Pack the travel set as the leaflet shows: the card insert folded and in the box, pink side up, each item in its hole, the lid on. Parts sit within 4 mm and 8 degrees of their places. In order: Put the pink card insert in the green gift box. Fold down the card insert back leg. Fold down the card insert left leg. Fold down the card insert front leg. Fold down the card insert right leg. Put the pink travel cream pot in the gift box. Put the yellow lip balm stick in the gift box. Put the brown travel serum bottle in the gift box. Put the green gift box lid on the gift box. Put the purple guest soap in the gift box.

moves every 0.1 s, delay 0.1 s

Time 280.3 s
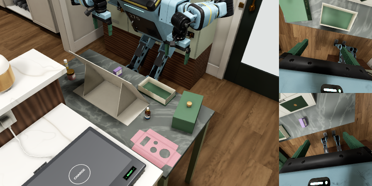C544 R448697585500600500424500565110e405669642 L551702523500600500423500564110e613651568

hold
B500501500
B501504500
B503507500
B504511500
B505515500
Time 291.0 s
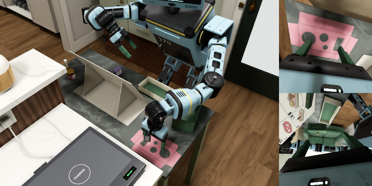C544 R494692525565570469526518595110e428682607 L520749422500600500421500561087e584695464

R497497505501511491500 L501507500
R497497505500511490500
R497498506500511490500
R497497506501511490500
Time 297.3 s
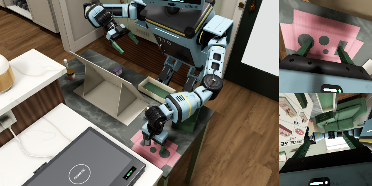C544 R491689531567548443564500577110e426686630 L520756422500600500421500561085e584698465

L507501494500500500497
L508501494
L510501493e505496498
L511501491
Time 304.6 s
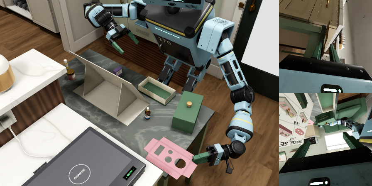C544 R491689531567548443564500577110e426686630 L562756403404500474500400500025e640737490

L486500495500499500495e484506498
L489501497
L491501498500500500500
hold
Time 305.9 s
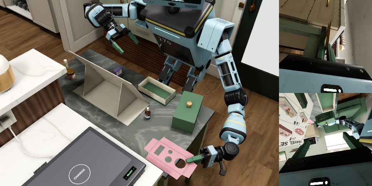C544 R491689531567548443564500577110e426686630 L555756401404500473500400500008e631740488

hold
L500500500500500500497
hold
hold
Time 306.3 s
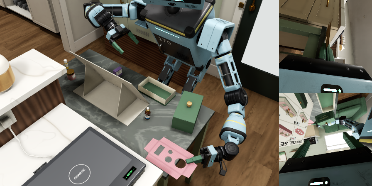C544 R491689531567548443564500577110e426686630 L555756401404500473500400500001e631740488

L500500500500500500504
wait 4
L500498501
L500495501
L501492500
L500489500
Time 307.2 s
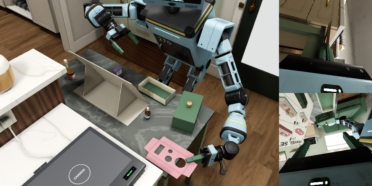C544 R491689531567548443564500577110e426686630 L555754401404500473500400500001e632740488

L499487500
L499485502
L499485503
L499486504
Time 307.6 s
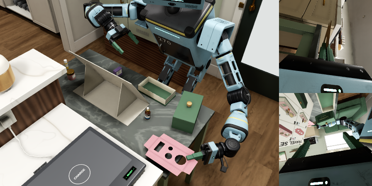C544 R491689531567548443564500577110e426686630 L555748402404500473500400500001e635739488

L499489504
L499493503
hold
hold
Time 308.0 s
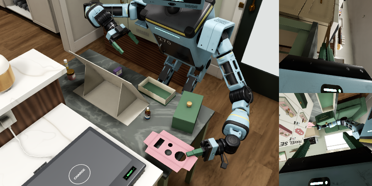C544 R491689531567548443564500577110e426686630 L555744403404500473500400500001e638738489

L500500500
hold
L500499500
R501500499500499502500 L500495501
R503501498500499503500 L501490501500501500500
R504502497500498505500 L502485502
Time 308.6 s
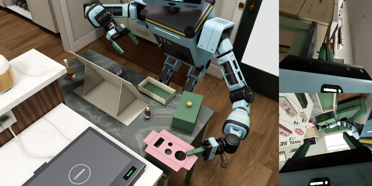C544 R491689530567549444564501577110e426686629 L555743404404500473500400500001e638737489

R505502497500497506497 L502479503499501500500
R507502496499496508500 L502474504499502499500
R509503495499495510500 L502470504499502499500
R509502494499494510500 L503468505499502499500
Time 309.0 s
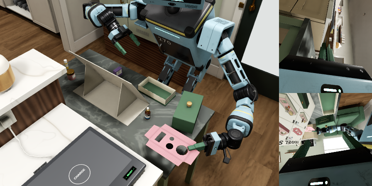C544 R494691529564555447559508580107e426684625 L556733405403500476499400501001e642734488

R509503494500494510500 L503469506499502500500e514482495
R509503495500495510500 L503470507499503500500
R509502495499495510496 L502471509499503499500
R509502495499495511500 L502473513498504499500
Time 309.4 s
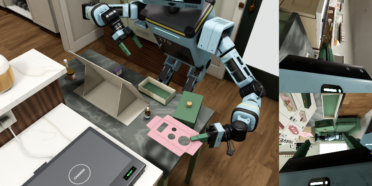C544 R498692526559564452550517585107e426680616 L557720408402501479498400503001e648726486

R509503495499495511500 L501478518497505499500
R509503495499495510500 L501482523497506498500
R509503495499495510497 L501484527497507498500
R509502495499495510500 L501486530496508498500
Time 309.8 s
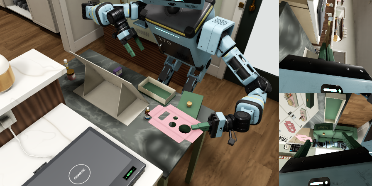C544 R502693524552572455540526588100e428676608 L557710416401503486496400507001e654721487

R508502495500494510500 L501488532496508498500
R508502494500494510500 L501489532496508498500
R508503494499495510500 L501490533496509498500
R508503494499495510500 L500490533496509498500e511491505
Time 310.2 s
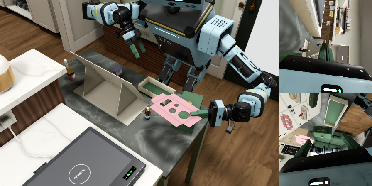C544 R506694521543580458526533591100e431670599 L557704432400506500494401514001e661717491

R508502494499495510496 L498491532496508497500
R508501494499495511500 L495492531496508497500
R509502495499495511500 L492493531496508498500
R509503495499495510500 L489496530497508498500
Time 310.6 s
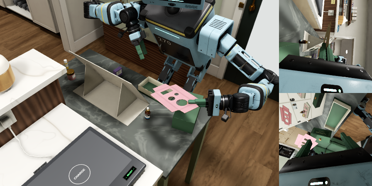C544 R509695519534585460515537592096e434667593 L556701444401510510492402520001e664714492

R508502494499495510500 L486498529497507498500
R507501493500495510500 L483498527497507498500
R508502494500495510496 L482499527497507498500
R508502494499494510500 L481500527497507499500e496488491
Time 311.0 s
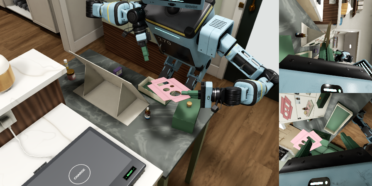C544 R513696517524589462502539592096e439662586 L549700457403514520491404526001e663712491

R508502494499494510496 L480500528496506499500
R508501494499495510500 L481499527496506498500
R508502492499496509500 L481500527497507498500
R507503488499496508500 L481500527497507498500
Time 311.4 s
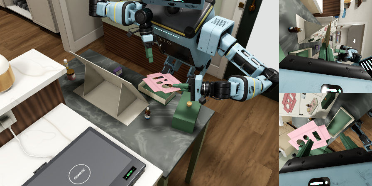C544 R516697514513591462488540591091e445657579 L540700469406518528492406532001e661707486

R507504485500497506497e514493486 L481501526497506498500
R505505484500498503507 L484500523497505498500
R504505483 L487500519498505499500
R503505486 L489500514499504499500
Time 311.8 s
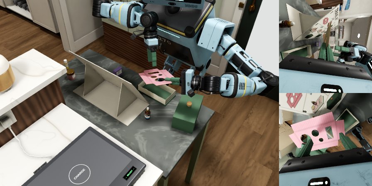C544 R519699507508592462482539590088e451655573 L533700480409522536492407537001e655707481

R502503490 L492500510499502499500
R501502495499500501500
hold
R500499500500500500500
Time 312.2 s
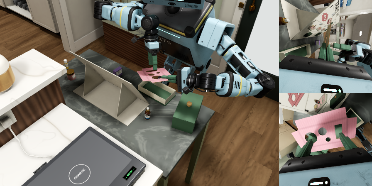C544 R520700504507592462481539590088e454656570 L530700483410523538492408538001e651709479

L500500500
R500500500
R500501500
R501504498
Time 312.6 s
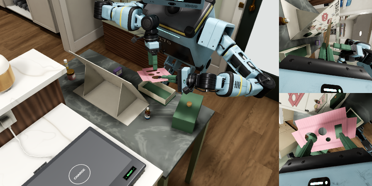C544 R520700504508592462482539590088e454656570 L530700483410523538492408538001e651709479

R502507497
R502511496
R502514495
R502515494
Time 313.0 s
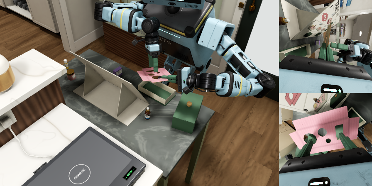C544 R520704502508592462482539590088e454657569 L530700483410523538492408538001e651709479

R502515493
R501514494
R501514495
R501511496
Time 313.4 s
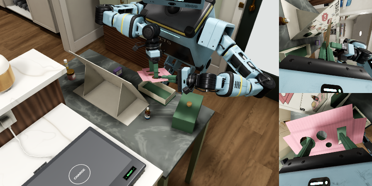C544 R521710500508592462482539590088e455661567 L530700483410523538492408538001e651709479

R501508497
hold
R500501499
hold
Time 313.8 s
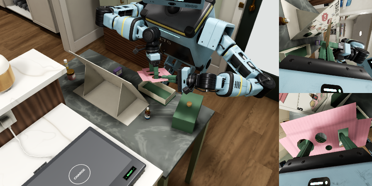C544 R521713498508592462482539590088e455663566 L530700483410523538492408538001e651709479

hold
R500500500500500500492
hold
R500500501
hold
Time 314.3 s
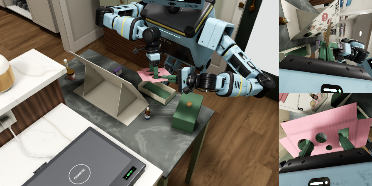C544 R522713499508592462482539590080e455663566 L530700483410523538492408538001e651709479

hold
R500500500500500500492
hold
R499500500500500500492
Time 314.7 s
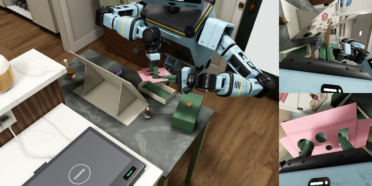C544 R522713499508592462481539590076e455663566 L530700483410523538492408538001e651709479

hold
R500500500500501500492
hold
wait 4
L500500500500500500525
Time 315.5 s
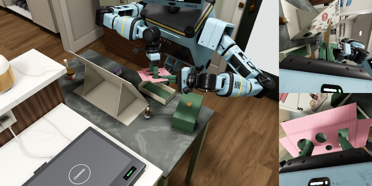C544 R522713499508592462481539590076e455663566 L530700483411523538492408538001e651709479

hold
hold
hold
L502499499
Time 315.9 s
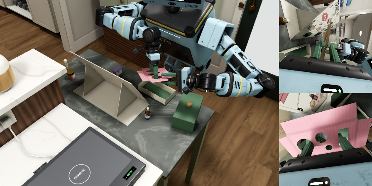C544 R521713499508592462482539590076e455663566 L530700483411523538492408538026e651709479

L506498497
L511496495
L516496493
L519495490502500498506
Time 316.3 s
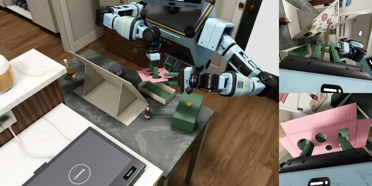C544 R521713499508592462482539590076e455663566 L534699481410523538492408538026e655706481

L522493487504500496500
R499501500500499500500 L521491485506500493509
R499501501 L518491485509499490500
R499500502500498500500 L514491488511499489506
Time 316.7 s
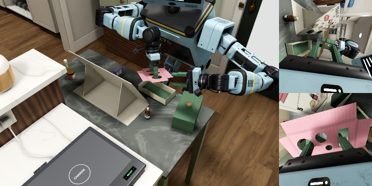C544 R521713499508592462481539590076e455663566 L542696476412527540485406531039e659700483

R499500502500497500500 L509493492512499488500
R499500503500497500500 L503495495512499488506
R499500504500496500500 L498497499512499487500
R499500504500495500500 L496498501512499487506
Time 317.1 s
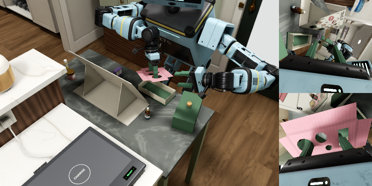C544 R521713500509592462478539589076e454663567 L546693473417535544467406513051e658697481

R499500504500495500500 L495498502512498488500
R499500505500496500500 L495498502512498488506
R499501505500496500500 L496498502512499488500
R499501504500495500500 L496497502512499488506
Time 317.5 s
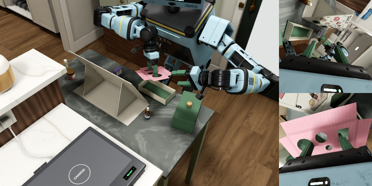C544 R520713502512592463471539587076e452664568 L544692474423541549450413495063e651700476

R498500504500495500500 L496497501512499487500
R498500504500495500500 L496497502512499487506
R499500504500495500500 L496497502512499488500
R499501505500496500500e497498504 L496497502512499488506
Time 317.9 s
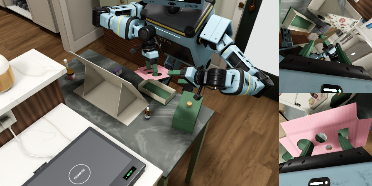C544 R520713504515592464464539585076e450666570 L542691474432546557433429478075e642701471

R499501505500496500500 L496497502512499488500
R498500504500495500500 L496497502512498488506
R499500504500495500500 L495497502512498487500
R499500504500496500500 L495496502512499487506
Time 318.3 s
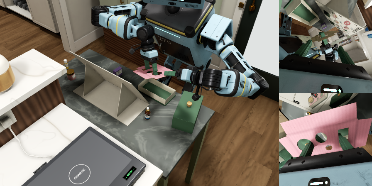C544 R519713506517592465459539582076e449665571 L540690475438547563424445466087e637701469

R499500504500496500500 L496496502512499488500
R499500503500497500500 L496496502512499488506
R499501502500498500500 L496496501512499488500
L496496502512499488506
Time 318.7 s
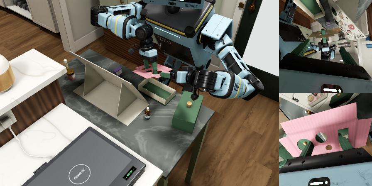C544 R519714507519592465454539580076e447666573 L538688476447544572415471455099e628700466

R500500500 L496496502512499488500
L495497504511499489505
L493500507510499490500
L491504511507499492500
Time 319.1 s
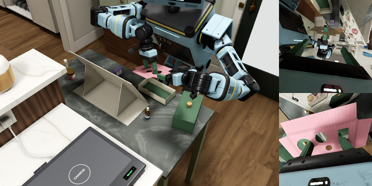C544 R519714507519592466454539580076e447666573 L536687478453540579413494451110e623700465

L489507516504499495500
L488511521502499498500
L487514524
L486515524e498506500
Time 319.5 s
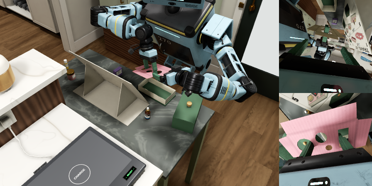C544 R519714507519592466454539580076e447666573 L531690485454539580413500450110e622701465

L486515524
L488514523
L489511520
L491510515
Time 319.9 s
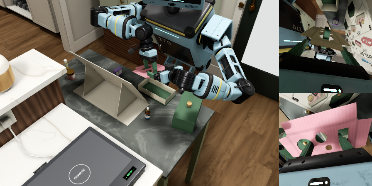C544 R519713507519592466454539580076e447667573 L525697495454539580413500450110e621705465

L494507511
L497504507
L499502503
hold
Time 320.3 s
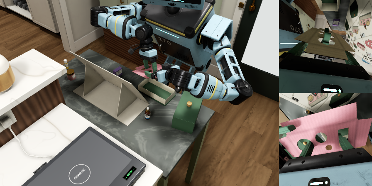C544 R519714507519592466454539580076e447667573 L523699500454539580413500450110e619707465

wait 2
L501501499
L502503498
L502504497
L501504498
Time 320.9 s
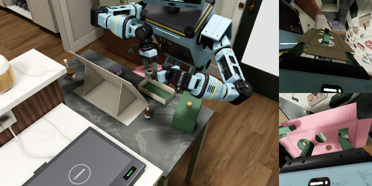C544 R519714507519592466454539580076e447667573 L523700499454539580413500450110e619707465

L501504498
L501505499
R500500500500500500500 L501505498
L501504498
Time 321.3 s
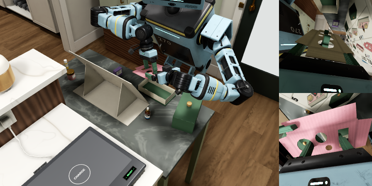C544 R519714507519592466454539580076e447667573 L524702499454539580413500450110e620708466

L501504498
hold
hold
hold
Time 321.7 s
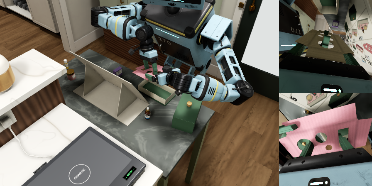C544 R519714507518593467454538580076e448667572 L524702498454539580413500450110e621708466

L501504498
L501505498
L501505497
L501505497
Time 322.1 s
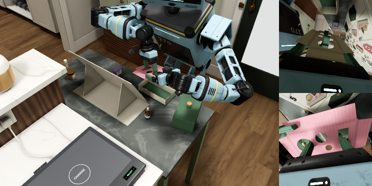C544 R519715507518593468454537580076e448667572 L524703498454538580413500450110e621708466

L501506497
hold
L501505497499500499500
hold
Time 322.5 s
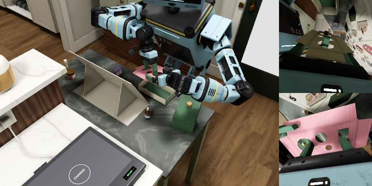C544 R519715507518593468454537581076e448667572 L524704498454538580413500450110e621709466

hold
hold
R499495501498500499490 L501500499
L500497501
L499493502
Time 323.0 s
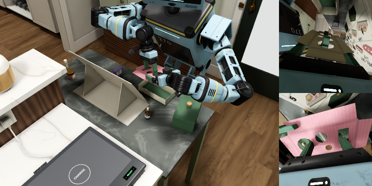C544 R519715507518593468454537581076e448667572 L524704498454538580413500450110e621709466

R499497500 L498491502499500499493
L499491500
L501492497500500500482
L502491493
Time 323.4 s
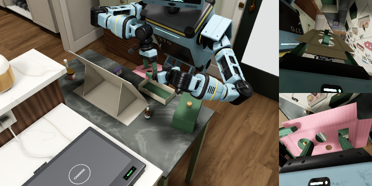C544 R519714507519592466454539580075e447667573 L524700499454539580413500450103e620707465

L502488490500500500479
L503485487
L504483485499501502480
L502486484497503506500
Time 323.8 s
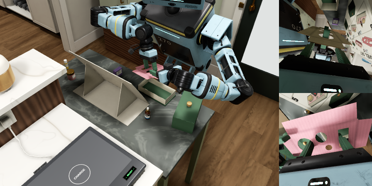C544 R519714507519592466454539580075e447667573 L525695494454539580413500450069e619705465

L500490484495505509489
L499493484493506512500
L499495484492506514489
L499496483491507515500e494498499
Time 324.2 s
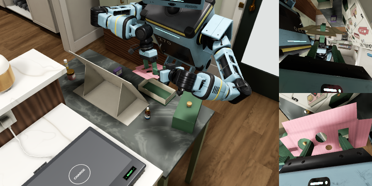C544 R519714507519592466454539580075e447667573 L525690487454539580411485457045e616704464

L499496484491507515489
L499495485492507515500
L499496485492507515500
L498500488492507515500
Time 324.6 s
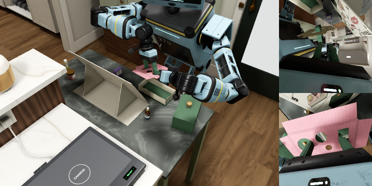C544 R519714507519592466454539580075e447667573 L525688479454539580414457471022e611703463

L497503493491507514500
L496505496491507514500
L496505497492508515497
L496506497492508515507
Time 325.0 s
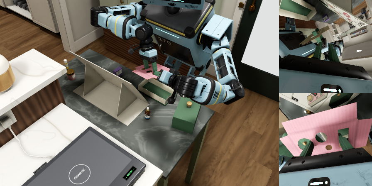C544 R519714507519592466454539580075e447667573 L524689476454539580424436487022e608706464

L496506497492507515500
L497506497492507514500
L497506497491507514500
L496505497491507515500
